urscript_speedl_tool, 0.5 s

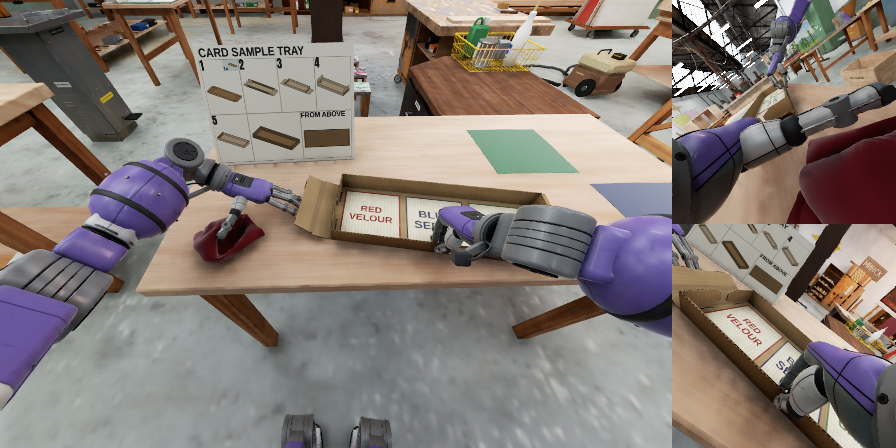R 217 400 259, 0 100 7, -6 -7 100, 0, tips 16 40 124, 20 53 126, 4 51 124, -12 47 121. L -163 442 368, 26 97 -1, -96 26 4, 96, tips 122 -2 33, 24 -127 113, 3 -131 118, -15 -128 112. Base. Camera 1274, 0 79 62, 100 0 0

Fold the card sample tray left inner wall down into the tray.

speedl(in_tool([0.001, -0.003, 0.006, 0.00, 0.00, 0.00]), a=5) # right
rq_move(255) # right
set_thumb([0.000, 0.000, 0.000]) # right
set_index([0.000, 0.000, 0.000]) # right
set_middle([0.000, 0.000, 0.000]) # right
set_ring([-0.001, 0.002, 0.001]) # right
speedl(in_tool([-0.002, -0.009, -0.010, 0.00, 0.01, 0.02]), a=5) # left
rq_move(0) # left
set_thumb([0.000, 0.000, 0.000]) # left
set_index([0.000, 0.000, 0.000]) # left
set_middle([0.008, 0.000, 0.003]) # left
set_ring([0.000, 0.000, 0.000]) # left
set_base([0.000, 0.000, 0.000])
